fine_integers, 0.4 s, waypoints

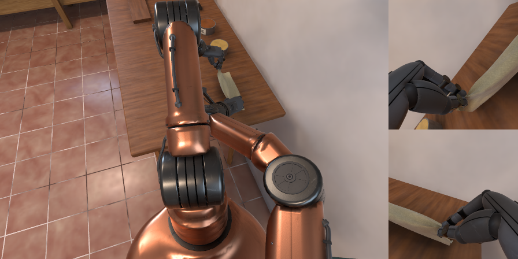R 272 476 862, 23 62 -75, 97 -11 21, 0, tips 14 31 106, 15 42 105, 5 38 53, -8 36 46. L 293 664 859, 30 -2 -95, -95 11 -31, 0, tips 12 -33 105, 18 -42 106, 4 -40 105, -10 -38 102. Camera 0 64 1474, 14 47 -87, 96 -29 0
27198,47605,86209,-19314,-18727,-9110,0,1357,3092,10603,1461,4207,10524,545,3775,5260,-827,3644,4641,29310,66433,85939,-19421,21667,-3300,0,1238,-3292,10521,1816,-4230,10558,353,-4046,10519,-1033,-3837,10233

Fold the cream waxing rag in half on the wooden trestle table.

24818,47809,83569,-19301,-19100,-9677,0,1457,5538,9693,1753,2264,9606,543,3807,5267,-824,3607,4671,26920,66747,83636,-18929,21136,-4131,0,1791,-7216,8087,1482,-1902,9247,437,-2924,9887,-1031,-3854,10230
